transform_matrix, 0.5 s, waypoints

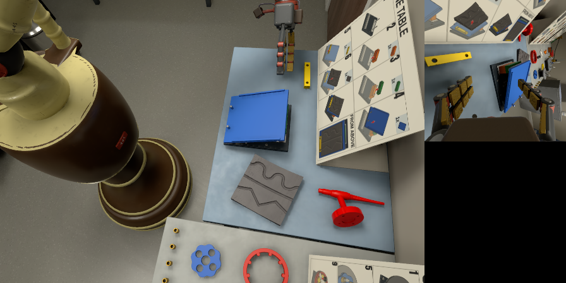R 644 350 89, 22 -71 -67, -3 -69 72, 108. Camera 719 -203 793, -26 34 -91, 93 35 -13
matrix: 0.975 -0.034 0.218 0.644 0.134 -0.694 -0.707 0.350 0.175 0.719 -0.672 0.089; gripper: 0.108

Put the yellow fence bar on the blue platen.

matrix: 0.982 0.171 0.078 0.701 0.184 -0.960 -0.212 0.398 0.039 0.222 -0.974 0.072
